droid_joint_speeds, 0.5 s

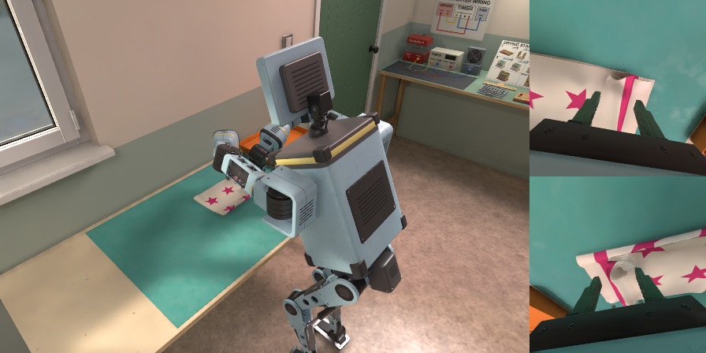R joints 120 13 -112 105 -112 73 -81, 485 -24 55, 34 -5 -94, 1 100 -4, 60. L joints 116 -6 -114 45 109 -71 -133, 608 -26 49, 0 -5 -100, -2 -100 5, 59. Torso joints 416. Base. Camera -518 945 1091, 56 -59 -58, -74 -67 -2

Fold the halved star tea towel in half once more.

[0.04, -0.05, 0.02, -0.02, 0.07, 0.08, -0.03, 0.46, 0.03, 0.07, 0.05, 0.09, 0.01, 0.02, 0.01, 0.46, 0.000, 0.000, 0.000, 0.000]
